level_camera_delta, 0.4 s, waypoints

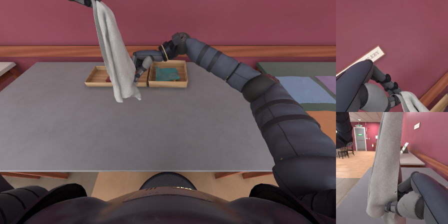R -131 279 366, -47 69 -55, -88 -38 28, 0, tips 16 42 126, 25 52 126, 8 52 127, -10 43 56, -22 41 51. L -179 56 375, 30 71 64, -30 70 -64, 0, tips 15 -35 125, 24 -48 125, 8 -49 127, -10 -43 56, -22 -41 51. Base. Head 0 54. Camera 507, 0 81 58, 100 0 0

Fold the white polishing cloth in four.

R506498500502503499500t501524491i496491496m498489494r500500500l500500500 L502502500t502479492i497509496m497510494r499501500l501501501
